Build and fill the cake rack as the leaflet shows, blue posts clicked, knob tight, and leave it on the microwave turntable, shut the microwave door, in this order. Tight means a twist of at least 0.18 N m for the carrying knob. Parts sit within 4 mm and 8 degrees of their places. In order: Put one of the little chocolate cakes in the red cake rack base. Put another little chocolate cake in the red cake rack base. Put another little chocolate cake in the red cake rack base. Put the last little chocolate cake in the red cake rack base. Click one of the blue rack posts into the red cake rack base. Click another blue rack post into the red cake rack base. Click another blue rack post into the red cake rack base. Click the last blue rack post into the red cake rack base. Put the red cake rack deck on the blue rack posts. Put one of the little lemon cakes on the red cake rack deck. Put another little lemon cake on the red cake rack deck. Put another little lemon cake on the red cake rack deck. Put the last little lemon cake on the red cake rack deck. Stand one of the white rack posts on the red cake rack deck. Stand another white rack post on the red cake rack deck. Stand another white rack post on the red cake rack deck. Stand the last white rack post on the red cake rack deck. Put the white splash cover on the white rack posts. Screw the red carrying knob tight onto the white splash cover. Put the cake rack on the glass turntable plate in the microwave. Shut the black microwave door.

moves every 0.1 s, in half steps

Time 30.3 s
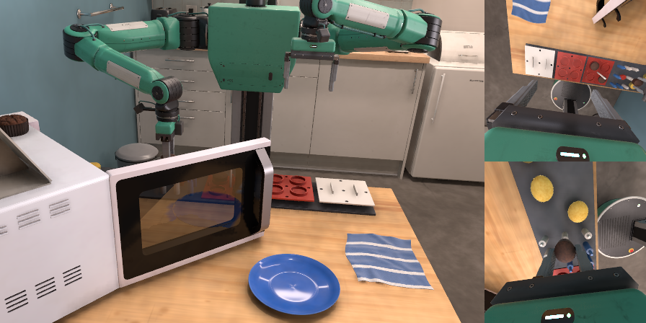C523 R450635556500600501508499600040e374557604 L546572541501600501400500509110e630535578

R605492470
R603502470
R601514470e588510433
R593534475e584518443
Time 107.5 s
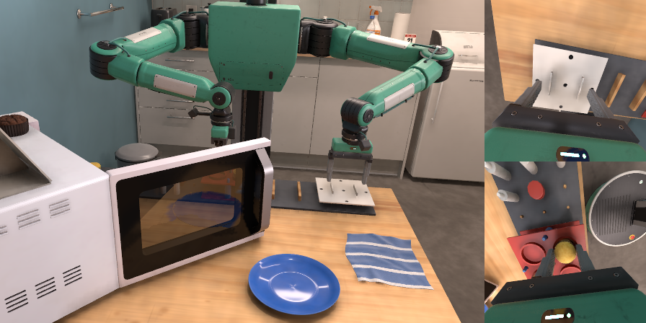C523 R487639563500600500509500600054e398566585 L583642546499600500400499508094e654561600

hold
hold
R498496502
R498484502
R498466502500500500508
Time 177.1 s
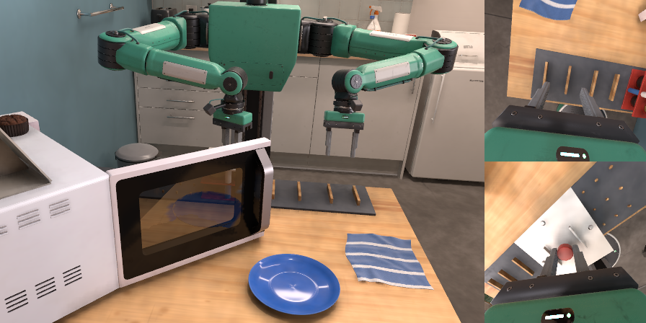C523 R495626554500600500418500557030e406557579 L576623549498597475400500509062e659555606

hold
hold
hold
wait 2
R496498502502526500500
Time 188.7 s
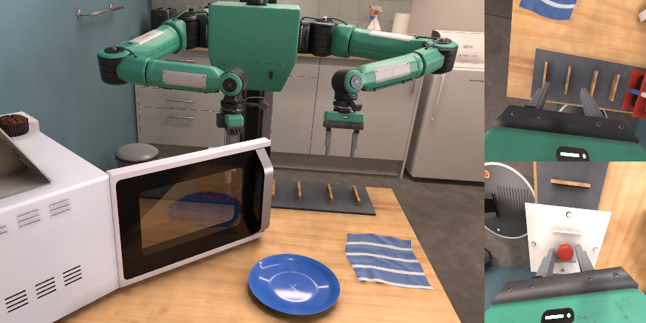C523 R495627554500600499525499403041e406568581 L576623549498597475400500509062e659555606

R498498502500412500500
R498498502500398500500
R498498502500394500500e502480496
R498498502500394500500
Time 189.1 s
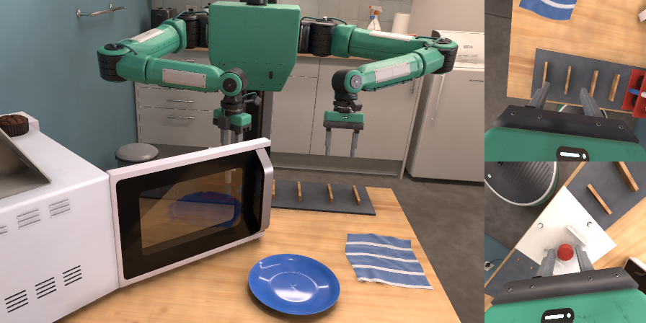C523 R495627554500600500582500442041e406566581 L576623549498597475400500509062e659555606

R498498502500394498500
R498498502500394498500
R498498502500394500500
R500498502500394500500
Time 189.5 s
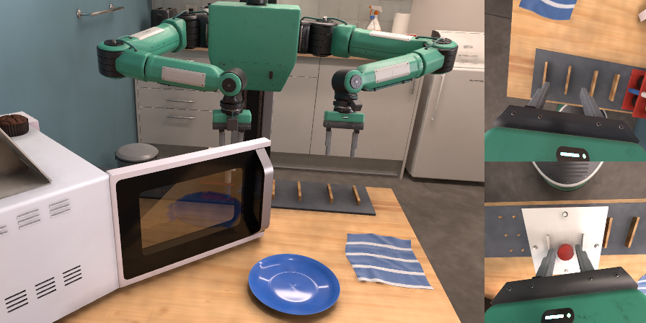C523 R495627554500600500599500517041e406563580 L576623549498597475400500509062e659555606

R500500502500394500500
R498498502500394500500
R498498502500394498500e502488498
R498498502500394498500
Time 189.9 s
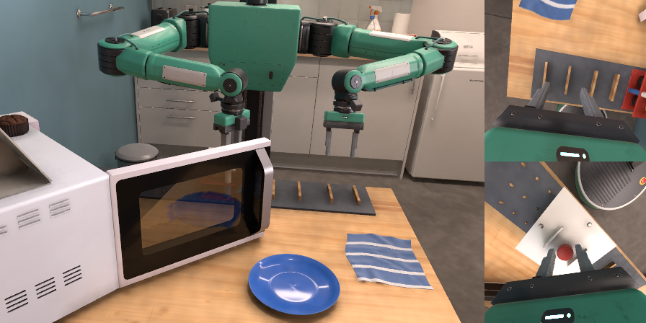C523 R495627554500600500558500582041e406561580 L576623549498597475400500509062e659555606

R498498502500394500500
R498498502500394500500
R498498502500394500500
R498498502500392498500
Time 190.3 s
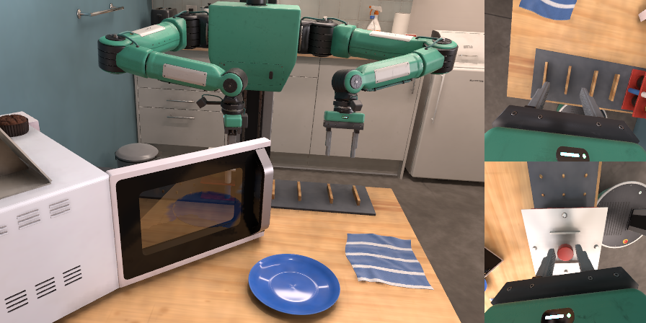C523 R495627553499600500483500599041e407559580 L576623549498597475400500509062e659555606

R498498502500392498500e504488498
R498498502500394500500
R498498502500394500500
R498500502500394500500
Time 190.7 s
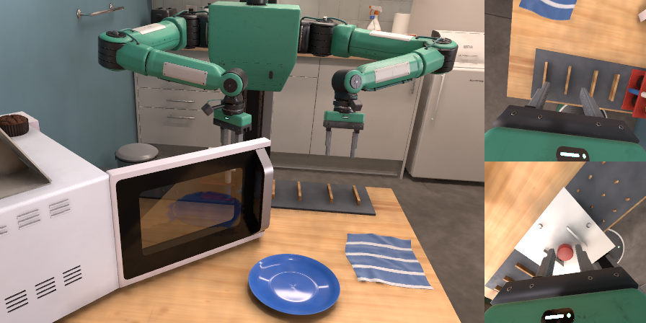C523 R495627554499600500418499557041e407557579 L576623549498597475400500509062e659555606

R498498502500394498500
R498498502500394498500
R498498502498394500500
R498498502498394500500e504488498
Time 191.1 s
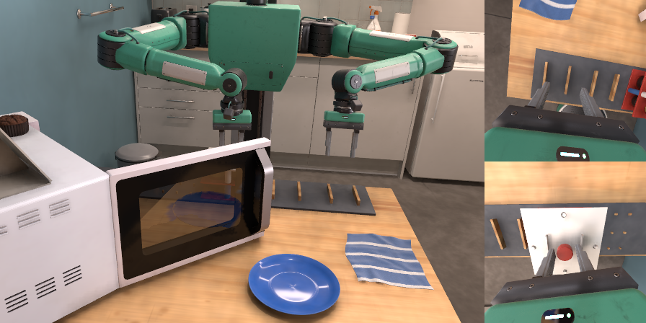C523 R495627554500600499402500482041e406556579 L576623549498597475400500509062e659555606

R500498502500394500500
R498498502500404500500
R498498502500420500500
R498498502500446500500
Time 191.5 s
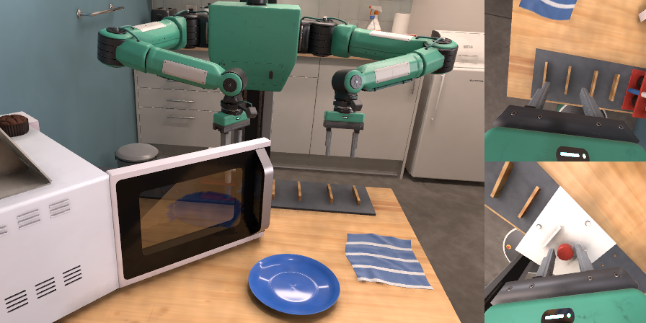C523 R495627554500600499436500423041e407555579 L576623549498597475400500509062e659555606

R498498502500476500500
hold
hold
R500500502500500500460
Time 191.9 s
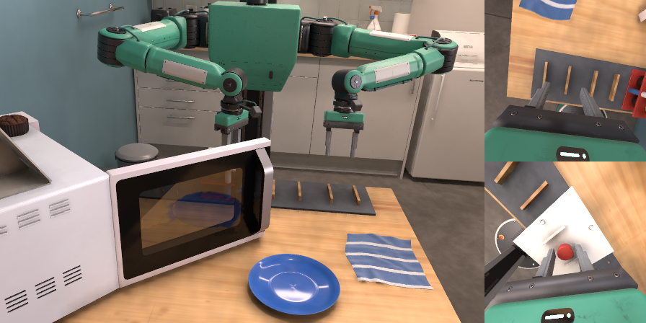C523 R495627554500600500445500416041e407554579 L576623549498597475400500509062e659555606

hold
R498498502
hold
R498498502500514500500
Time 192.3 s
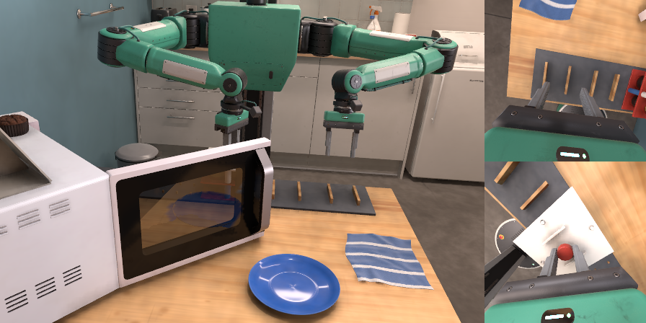C523 R495627554500600500445500416030e407555579 L576623549498597475400500509062e659555606

R498498502500540500500
R498498502500566500500
R498498502500590500500
R498498502500602500500
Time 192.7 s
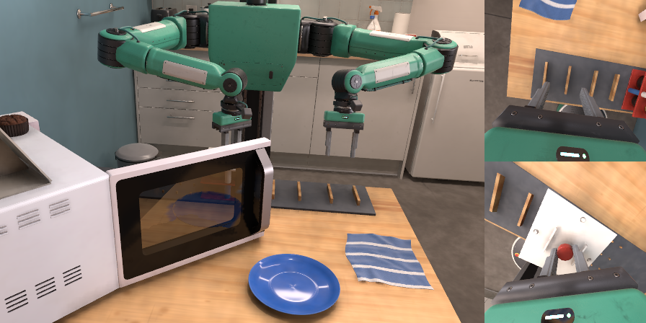C523 R495627554500600500414500449030e407556579 L576623549498597475400500509062e659555606

R498498502500606500500e500504500
R498498502500606500500
R498498502500606500500
R498498502500606500500
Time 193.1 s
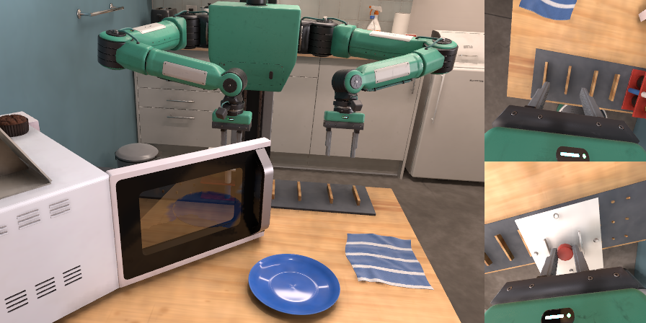C523 R495627554500600500403500524030e406557579 L576623549498597475400500509062e659555606

R498498502500606500500
R498498502500606500500
R498498502500606500500e500502500
R498498502500606500500
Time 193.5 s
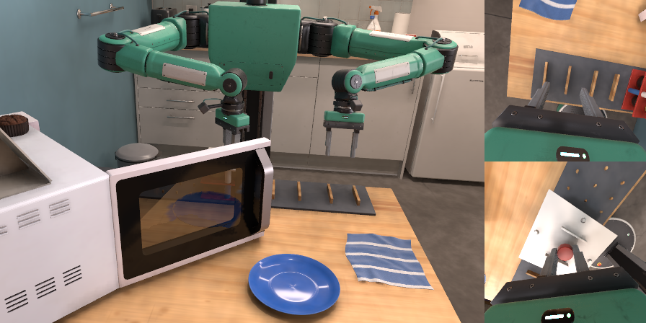C523 R495627554500600500448500586030e406558580 L576623549498597475400500509062e659555606

R498498502500606502500
R498498502500608500500
R498498502500608500500
R498498502502606500500
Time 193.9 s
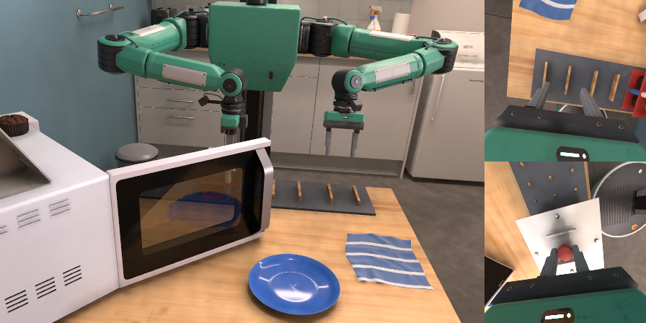C523 R495627554500600500525500597030e406560580 L576623549498597475400500509062e659555606

R498498502502606500500
R498498502500606500500
R498498502500606500500
R498498502500606500500e502506500
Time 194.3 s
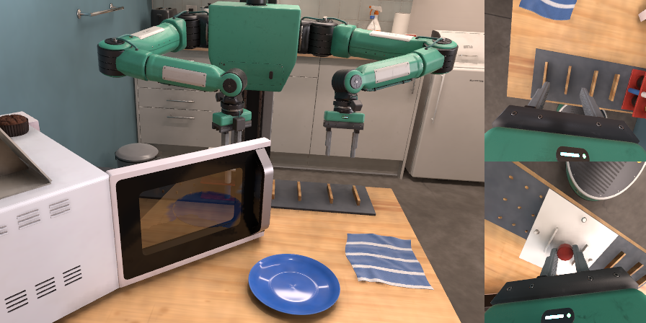C523 R495627553500600500586500551030e406563580 L576623549498597475400500509062e659555606

R498498502500606500500
R498498502500606500500
R498498502500606498500
R498498502500606498500
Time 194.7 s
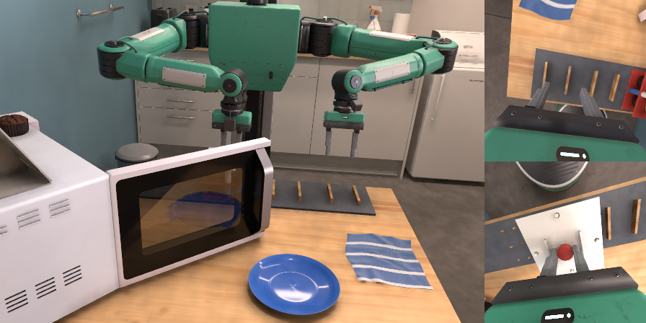C523 R495627553500600500597500476030e406565581 L576623549498597475400500509062e659555606

R498498502500606500500
R498498502500606500500e498512502
R498498502500608498500
R498498502500598500500
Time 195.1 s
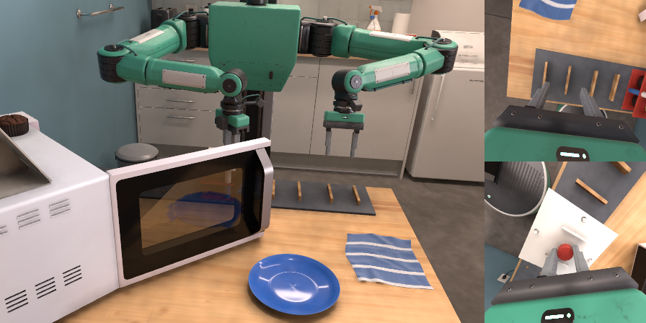C523 R495627554500600500551500414030e406568581 L576623549498597475400500509062e659555606

R498498502500580500500
R498498502500554500500
R498498502500526500500
hold
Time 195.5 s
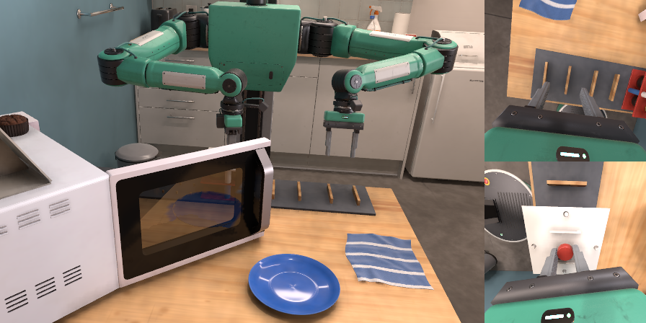C523 R495627554500600500512500401030e406570581 L576623549498597475400500509062e659555606

hold
R498498502500498500511
hold
hold
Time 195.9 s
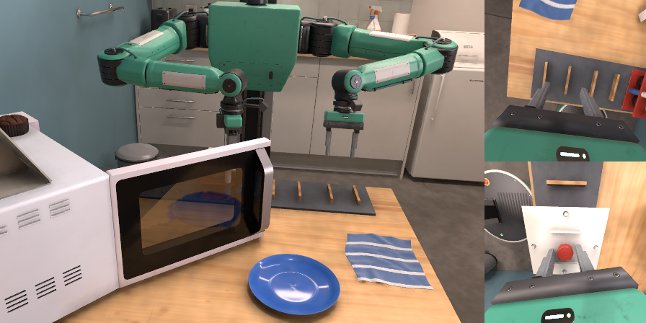C523 R495627554500600500512500401041e406570581 L576623549498597475400500509062e659555606

hold
R500498502500496500500
R500498502500476500500e500490498
R498498502500448500500
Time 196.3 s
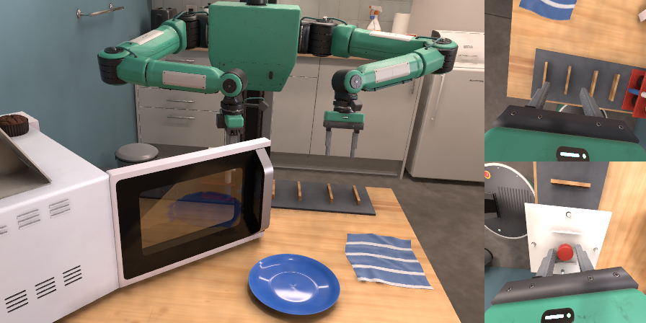C523 R495627554500600500524500403041e406569581 L576623549498597475400500509062e659555606

R498498502498422498500
R498500502498406498500
R498498502500398500500
R498498502500396500500
